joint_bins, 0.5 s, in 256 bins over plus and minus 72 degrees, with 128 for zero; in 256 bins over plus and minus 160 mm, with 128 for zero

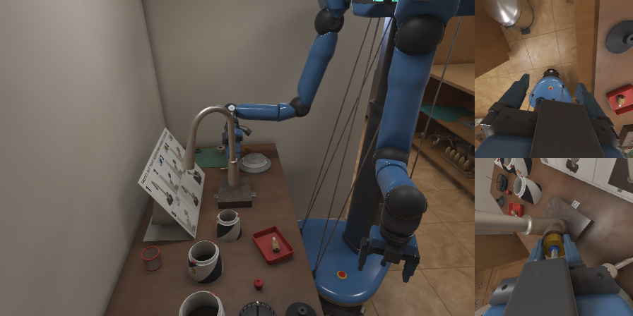R joints 14 9 88 45 -93 -34, 525 -164 140, 20 68 -71, 47 -70 -54, 39. L joints 50 7 102 0 -110 1, 331 521 146, 0 0 -100, 78 -62 0, 94. Torso joints 727. Base. Camera 804 867 780, -24 -82 -51, -95 30 -4

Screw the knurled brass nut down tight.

128 128 128 128 128 137 78 128 128 128 128 128 128 255 128 128 128 128
